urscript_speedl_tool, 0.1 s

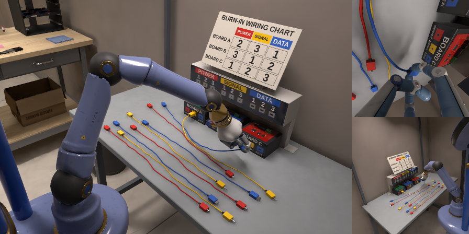R 253 634 814, 54 83 12, 80 -55 24, 23, tips 0 28 102, 14 4 144, -15 5 144. Base. Camera 1569, 1 53 85, 100 -3 0

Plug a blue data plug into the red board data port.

speedl(in_tool([-0.037, 0.021, 0.056, -0.03, 0.38, -0.62]), a=5)
rq_move(241)
set_thumb([0.000, 0.000, 0.000])
set_index([0.000, 0.000, 0.000])
set_middle([0.000, 0.000, 0.000])
set_base([0.000, 0.000, 0.00])
